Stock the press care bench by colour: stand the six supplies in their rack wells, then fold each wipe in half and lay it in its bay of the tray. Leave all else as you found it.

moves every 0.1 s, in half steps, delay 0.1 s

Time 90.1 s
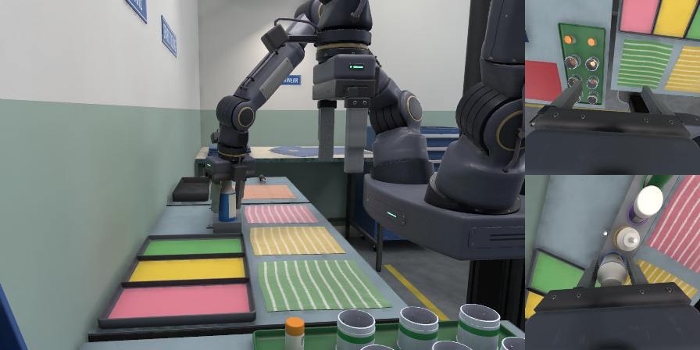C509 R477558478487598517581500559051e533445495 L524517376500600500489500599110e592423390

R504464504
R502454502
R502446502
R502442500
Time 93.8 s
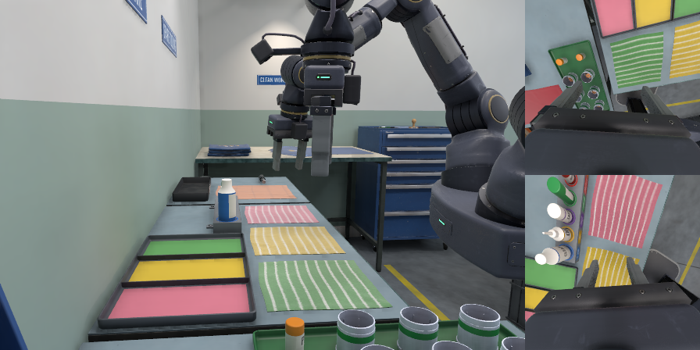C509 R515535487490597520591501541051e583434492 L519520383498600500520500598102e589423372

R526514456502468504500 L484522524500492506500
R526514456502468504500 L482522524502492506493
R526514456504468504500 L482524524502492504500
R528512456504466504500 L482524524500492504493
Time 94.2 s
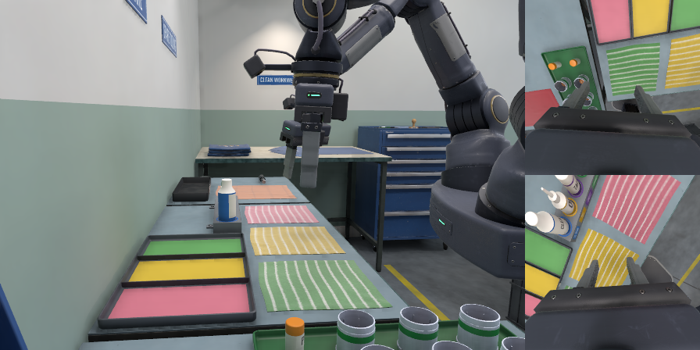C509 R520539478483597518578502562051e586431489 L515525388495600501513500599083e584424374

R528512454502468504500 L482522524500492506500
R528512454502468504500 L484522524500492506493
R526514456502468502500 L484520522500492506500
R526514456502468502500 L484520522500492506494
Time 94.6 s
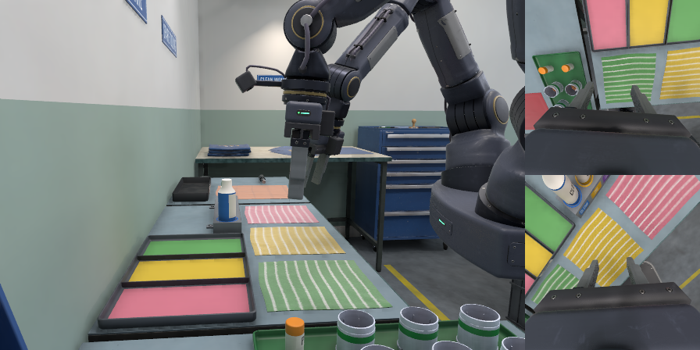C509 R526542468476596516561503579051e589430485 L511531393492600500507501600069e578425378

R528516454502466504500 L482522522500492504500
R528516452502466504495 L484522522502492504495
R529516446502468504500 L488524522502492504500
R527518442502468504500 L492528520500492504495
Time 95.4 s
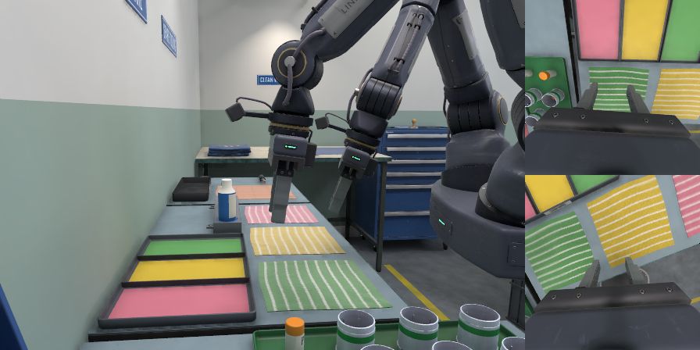C509 R536550444467594505518501598046e591431473 L505542401486599499496500600053e567429386

R517518434500480502500 L498534516
R511518436500484502500 L500534514500498502500
R509520438500486502500 L502534510
R509522436500488500500e486526466 L506534510500498502500
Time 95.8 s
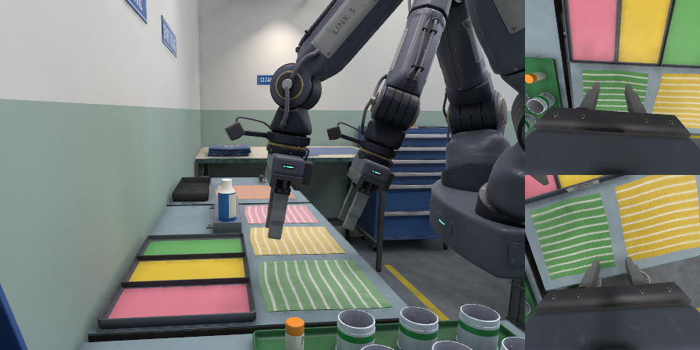C509 R539554430465594501504500600046e591435463 L504550404485599499494500600046e562432390

R507522436500490500500 L506534508
R503520438500490500500 L506532508
R503518440498492500500 L506530506
R502514452498494500500 L506522504
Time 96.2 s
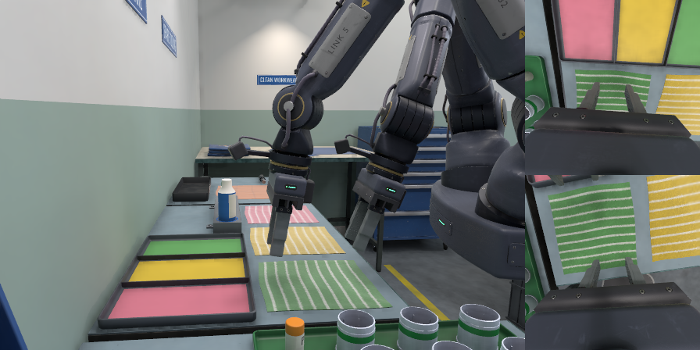C509 R540559416465594499496500600046e589441455 L504558406484599499494500600046e557435393

R504510464500494502500 L506518504
R504506476 L504512502
R502502488 L504506502
hold
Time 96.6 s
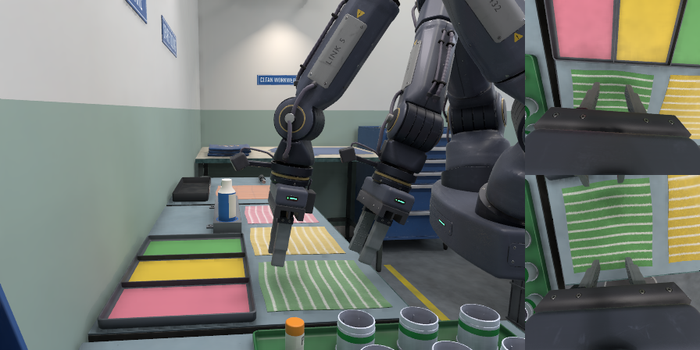C509 R540562409465593498493500600046e588444450 L505562406484599499494500600046e555437395

R502498500 L502498502
hold
R502500500
R502504502 L502504502
R502508502 L502510502
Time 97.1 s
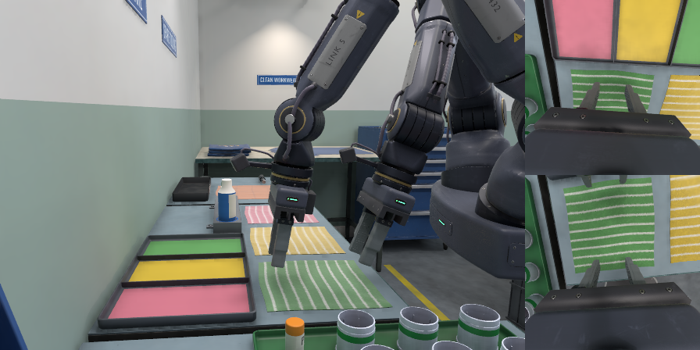C509 R540562408465593498493500600046e588445449 L505562406484599499494500600046e555438395

R502516502 L504516502500498500500
R502522500 L504520502
R504526500498498498500 L504526504502500500500
R504528502 L504530504
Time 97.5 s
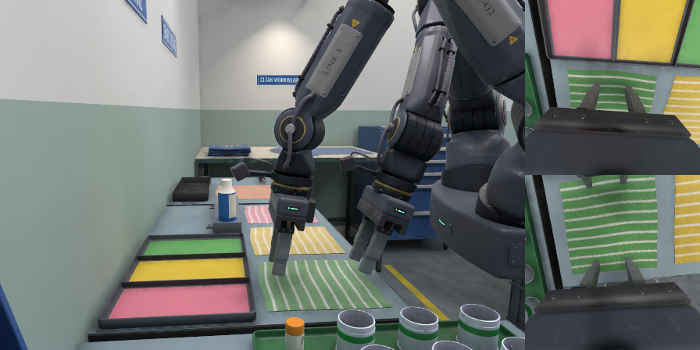C509 R540566408465594497493500600046e588447447 L505566406484599499493500600046e552440396

R504526504 L504526502
R504518500 L502518500
R502510500 L502510500
R502508500 L502506502
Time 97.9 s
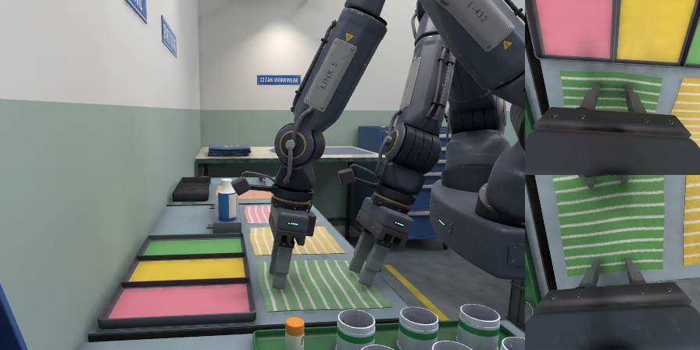C509 R541571408466594497492501600046e587450445 L506571407484599500493499600046e549443397

R502506500 L502504502
L502506502
R502506500
hold
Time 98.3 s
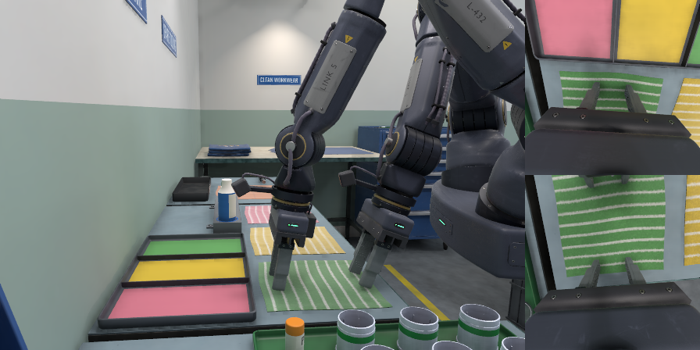C509 R541571408465594497492500600046e587451444 L505572407484599499493500600046e548444398

hold
R502506500500500500494 L502506502500500500494
hold
hold
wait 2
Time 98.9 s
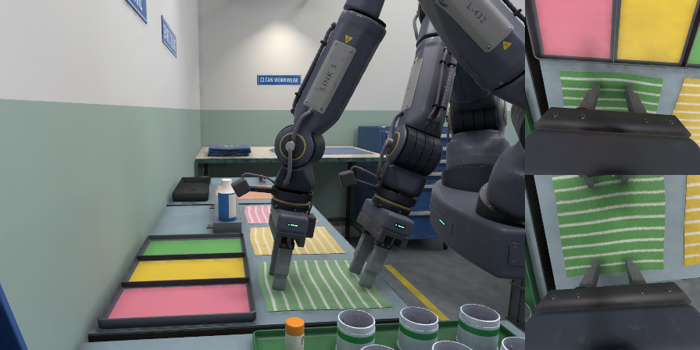C509 R541571408465594497492500600046e587451444 L505572407484599499493500600042e548444398

hold
R502506502498500500494 L502506502500500500494
hold
hold
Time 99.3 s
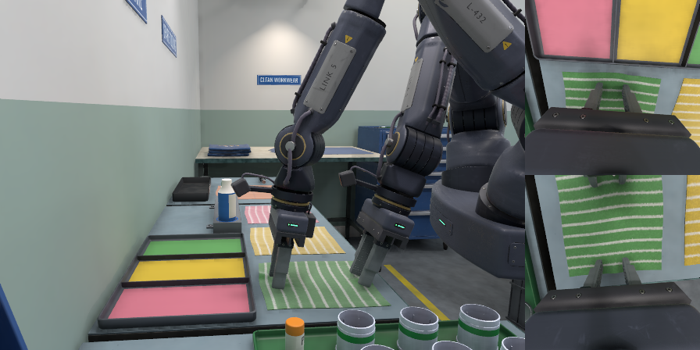C509 R541571408465594497492501600036e587451444 L505572407484599499493500600036e548444398

hold
R502506500500500498494 L502506502502500500494
hold
hold
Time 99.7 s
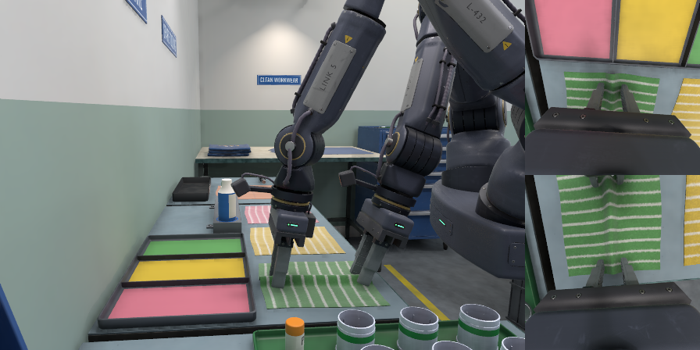C509 R541571409465594497492500600030e587451444 L505572407484599499493499600031e548444398

hold
R502506500500500500494 L502506502500500500494
hold
hold
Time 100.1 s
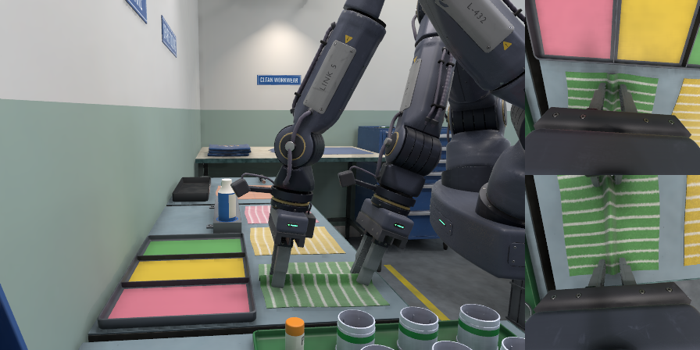C509 R541571408465594497492500600025e587451444 L505572407485599499493500600025e548444398

hold
hold
hold
R502506500498500500494 L502506504500500500493
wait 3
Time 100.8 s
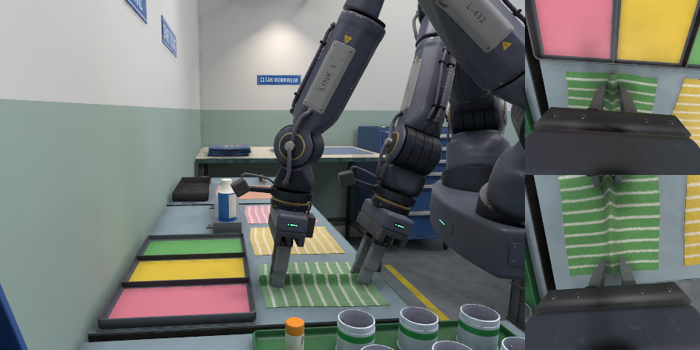C509 R541571408465594497492501600022e587451444 L505572407485599499493500600024e548444398

hold
hold
R502506500500500500494 L502506500500500500494
hold
hold
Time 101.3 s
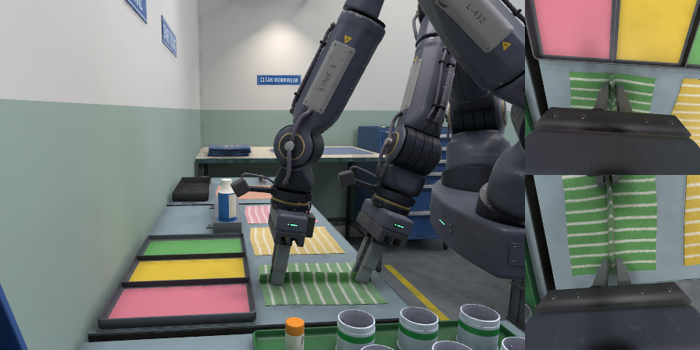C509 R541571409465594497493500600014e587451444 L505572407485599499493500600014e548444398

hold
R504506500498500498495 L502506500500500502495
hold
R504506500500500500497 L504506502500500500500
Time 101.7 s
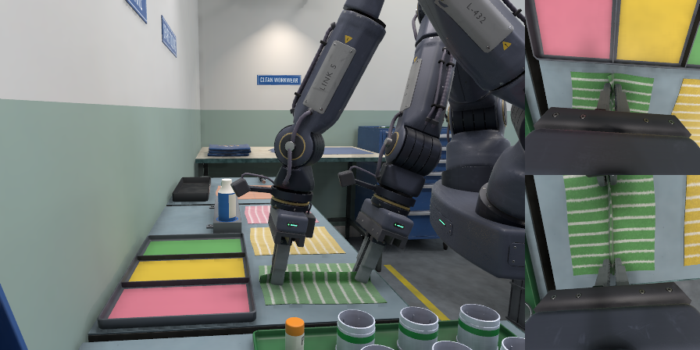C509 R541571409465594497493501600009e587451444 L505572407484599499493500600008e548444398

hold
L504506502500500500495
R504506500498500498495
hold
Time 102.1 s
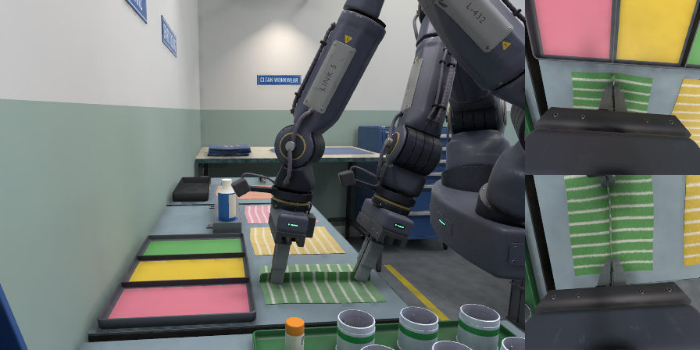C509 R541571409465594497493500600002e587451444 L505572407484599499493500600002e548444398

R502506500500500500500
hold
hold
R502502498 L502500500
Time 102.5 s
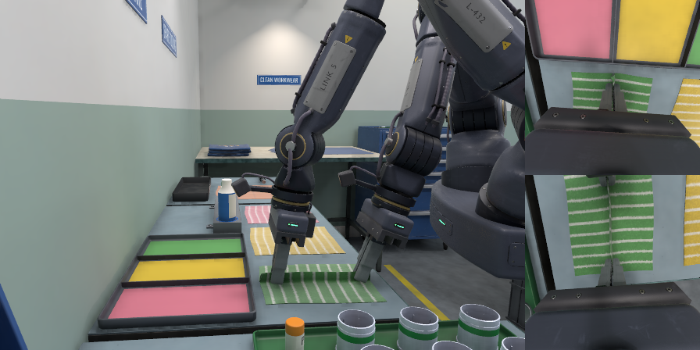C509 R541571409465594497493500600002e587451444 L505572407484599499493500600002e548444398

R502496498 L502494500
R502488498 L504486500
R502478500 L504476500
R502470502 L504470502
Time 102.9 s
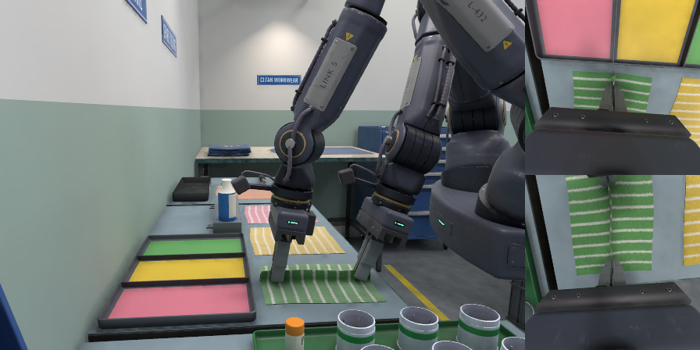C509 R540570408465594497493501600002e587450445 L506570407484599499493500600002e549443398

R502466504 L504466502
R502466504 L502464502
R504466502 L500464502
R504464500 L500466502
